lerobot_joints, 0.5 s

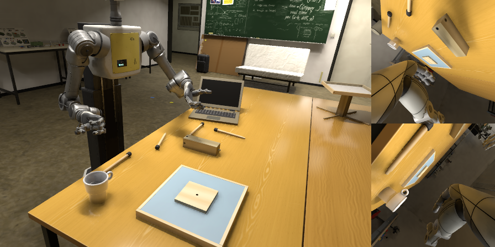R joints -33 2 8 131 -9 -9 -78, 395 -488 179, 59 -80 7, 81 59 -5, 16, tips 16 27 122, 18 71 123, 7 48 80, -11 43 71. L joints 27 24 -49 119 -4 -51 -80, 646 13 253, 99 -7 8, 1 82 57, 79, tips 11 -3 134, 25 -99 135, 6 -98 135, -11 -99 131. Torso joints 708. Base. Camera 1181 -1027 612, -48 78 -39, 84 54 5
{"right_j1.pos": -32.6, "right_j2.pos": 1.8, "right_j3.pos": 8.4, "right_j4.pos": 131.1, "right_j5.pos": -9.0, "right_j6.pos": -9.5, "right_j7.pos": -77.8, "right_grip.pos": 15, "right_thumb_x.pos": 15.9, "right_thumb_y.pos": 27.2, "right_thumb_z.pos": 121.9, "right_index_x.pos": 17.9, "right_index_y.pos": 71.0, "right_index_z.pos": 123.1, "right_middle_x.pos": 6.8, "right_middle_y.pos": 47.6, "right_middle_z.pos": 79.8, "right_ring_x.pos": -11.2, "right_ring_y.pos": 43.4, "right_ring_z.pos": 71.3, "left_j1.pos": 26.7, "left_j2.pos": 24.3, "left_j3.pos": -48.5, "left_j4.pos": 119.2, "left_j5.pos": -4.1, "left_j6.pos": -51.0, "left_j7.pos": -80.3, "left_grip.pos": 76, "left_thumb_x.pos": 10.8, "left_thumb_y.pos": -3.4, "left_thumb_z.pos": 134.2, "left_index_x.pos": 24.7, "left_index_y.pos": -98.7, "left_index_z.pos": 135.4, "left_middle_x.pos": 6.4, "left_middle_y.pos": -98.5, "left_middle_z.pos": 135.3, "left_ring_x.pos": -11.3, "left_ring_y.pos": -99.5, "left_ring_z.pos": 131.3, "t1.pos": 708.0, "forward.pos": 0.0, "left.pos": 0.0, "turn_left.pos": 0.0}

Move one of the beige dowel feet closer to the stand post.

{"right_j1.pos": -25.7, "right_j2.pos": 12.7, "right_j3.pos": 4.0, "right_j4.pos": 137.9, "right_j5.pos": -0.6, "right_j6.pos": -47.3, "right_j7.pos": -24.6, "right_grip.pos": 14, "right_thumb_x.pos": 15.8, "right_thumb_y.pos": 28.8, "right_thumb_z.pos": 122.1, "right_index_x.pos": 17.0, "right_index_y.pos": 73.0, "right_index_z.pos": 123.3, "right_middle_x.pos": 6.8, "right_middle_y.pos": 46.5, "right_middle_z.pos": 79.9, "right_ring_x.pos": -10.6, "right_ring_y.pos": 43.4, "right_ring_z.pos": 71.5, "left_j1.pos": 26.3, "left_j2.pos": 15.0, "left_j3.pos": -40.5, "left_j4.pos": 116.4, "left_j5.pos": 18.4, "left_j6.pos": -63.5, "left_j7.pos": -61.4, "left_grip.pos": 76, "left_thumb_x.pos": 11.0, "left_thumb_y.pos": -3.2, "left_thumb_z.pos": 134.2, "left_index_x.pos": 24.7, "left_index_y.pos": -98.8, "left_index_z.pos": 135.4, "left_middle_x.pos": 6.5, "left_middle_y.pos": -98.1, "left_middle_z.pos": 135.3, "left_ring_x.pos": -11.3, "left_ring_y.pos": -99.4, "left_ring_z.pos": 131.3, "t1.pos": 708.6, "forward.pos": 0.0, "left.pos": 0.0, "turn_left.pos": 0.0}
